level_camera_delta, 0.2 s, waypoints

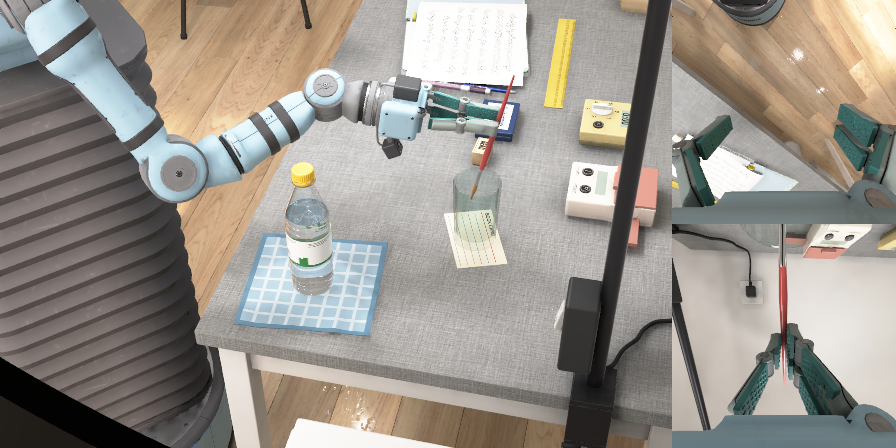R 167 863 1192, 97 13 -18, 18 0 98, 6. L -183 906 1816, 0 100 0, -49 0 87, 120. Camera 1081, -3 66 75, 100 5 0

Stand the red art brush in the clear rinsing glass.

R510530500503500511494 L500500500
